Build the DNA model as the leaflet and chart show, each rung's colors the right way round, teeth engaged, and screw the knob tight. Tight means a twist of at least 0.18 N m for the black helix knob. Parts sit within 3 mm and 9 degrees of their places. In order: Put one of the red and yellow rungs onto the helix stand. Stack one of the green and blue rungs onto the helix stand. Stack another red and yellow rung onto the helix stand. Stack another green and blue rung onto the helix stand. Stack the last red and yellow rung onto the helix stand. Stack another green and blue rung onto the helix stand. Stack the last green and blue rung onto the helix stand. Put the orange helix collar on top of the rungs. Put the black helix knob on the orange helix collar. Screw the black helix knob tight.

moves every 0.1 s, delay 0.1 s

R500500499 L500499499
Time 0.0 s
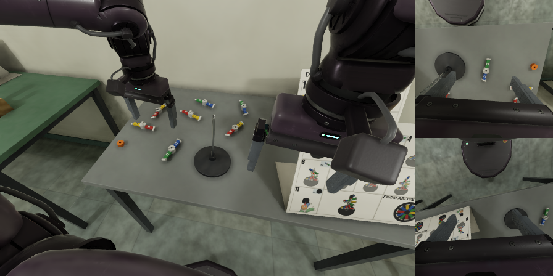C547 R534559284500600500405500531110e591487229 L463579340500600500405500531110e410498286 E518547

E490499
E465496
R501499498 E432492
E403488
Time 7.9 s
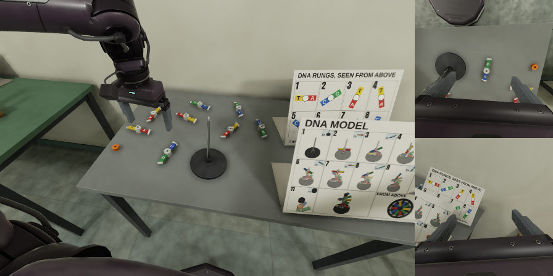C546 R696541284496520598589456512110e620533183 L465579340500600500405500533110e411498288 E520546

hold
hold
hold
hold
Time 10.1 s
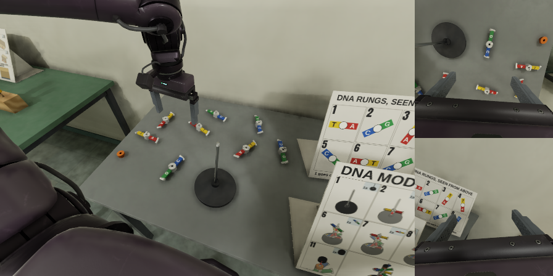C547 R701541262507520598590456502110e614533170 L478579344500600500410500543110e418498298 E526547

hold
hold
hold
L497500501500504500500
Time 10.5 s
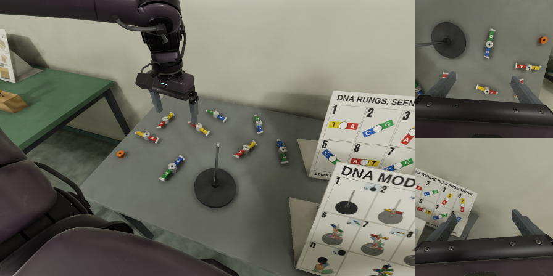C547 R701541262507520598590456502110e614533170 L478578344500600500410500543110e418498298 E526547

L496500502500508500500
L494500502500513500500
L492500503500517500500
L491499503500518500500
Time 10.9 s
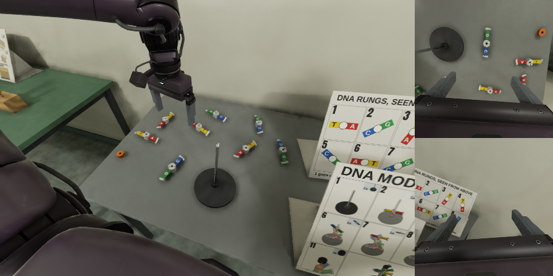C547 R701541262507520598590456502110e614533170 L476579345500600500417500556110e418498297 E526547

L491500503500518500500
L491500504500518500500
L492500504500518500500
L492500504500518501500
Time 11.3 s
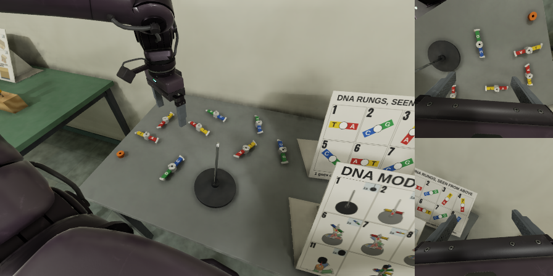C547 R701541262507520598590456502110e614533170 L473579346500600499436500577110e417497296 E526547

L491501504500518501497
L491501504499518501500
L491501503499517501496
L492501503500518500500
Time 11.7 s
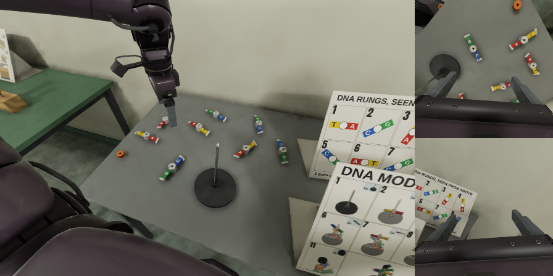C547 R701541262507520598590456502110e614533170 L470579348498600499459500591106e418496295 E526547

L492501503500518500500
L492501504500518501500e502501503
L492501504500518501500e500504505
L492502504500518501500e500502503
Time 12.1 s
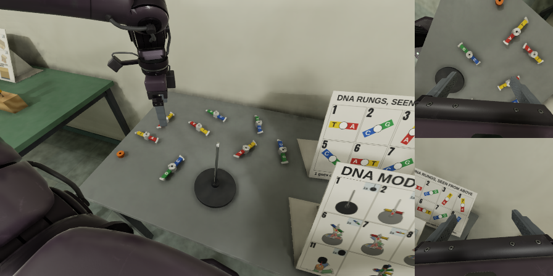C547 R701541262507520598590456502110e614533170 L467580350497600499486500599106e419495294 E526547

L491502504500518502497e502499501
L491501503501518502500e503497499
L492501503500517501496
L492501504500517501500e500501502
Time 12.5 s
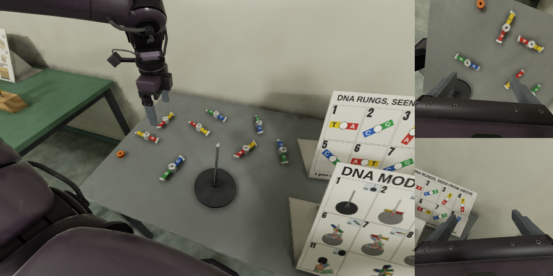C547 R701541262507520598590456502110e614533170 L464581352494600501514500599106e418496294 E526547

L491502504501518501500e497505504
L491503504501518501500e497504503
L491502504501518502500
L492501504501518502500
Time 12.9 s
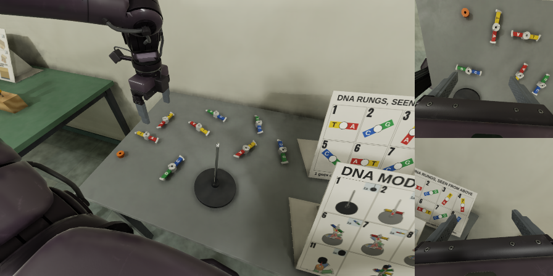C547 R701541262507520598590456502110e614533170 L460582354493600503540500592102e417497295 E526547

L493501504501518501497
L492502504501518501500
L492502504501518501500e497503500
L492503504501518501500e496504501
